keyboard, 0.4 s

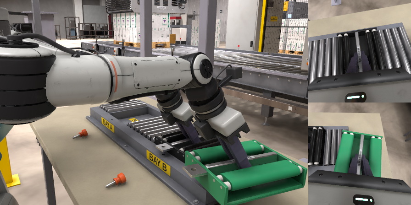R 195 303 562, 49 85 19, 35 0 -94, 14. L 130 362 824, 45 85 28, 53 0 -85, 14. Base. Camera 413, 0 27 96, 100 0 0

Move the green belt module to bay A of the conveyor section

R> x14 L> a1 f11 x14
